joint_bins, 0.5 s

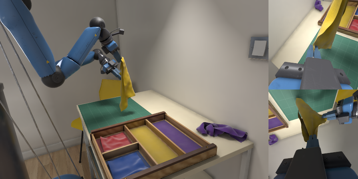R joints -19 11 125 5 -101 -159, 527 -47 1140, 51 25 -82, -8 96 25, 2. L joints -2 5 99 38 -71 -74, 568 70 1010, 47 -60 -64, -88 -38 -29, 6. Torso joints 810. Base. Camera 195 -1021 1286, 37 88 -31, 91 -41 -7

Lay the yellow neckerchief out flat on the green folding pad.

133 135 114 126 132 126 3 119 140 136 89 112 134 9 128 128 128 128
